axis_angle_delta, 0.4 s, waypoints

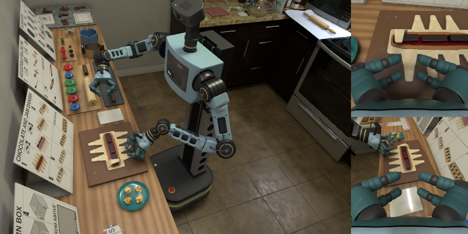R 459 -128 166, 31 81 -50, 93 -36 0, 29, tips 19 -23 109, 19 23 109, -19 23 109, -19 -23 109. L 463 167 32, 77 -13 -63, -16 -99 0, 26, tips 19 21 109, 19 -21 109, -19 -21 109, -19 21 109. Base. Camera 759 940 1076, -42 -59 -69, -86 51 8

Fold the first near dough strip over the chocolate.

right position: 0.0 0.0 0.0; gripper: 2.9; thumb: 0.0 0.0 0.0; index: 0.0 0.0 0.0; middle: 0.0 0.1 -0.1; ring: 0.0 -0.1 -0.1
left position: -0.1 0.0 -0.3; rotation: 0.00 1.00 -0.02 0.2; gripper: 2.0; thumb: 0.0 -0.6 0.0; index: 0.0 0.6 0.0; middle: 0.0 0.6 0.0; ring: 0.0 -0.6 0.0
base: 0.0 0.0 0.0
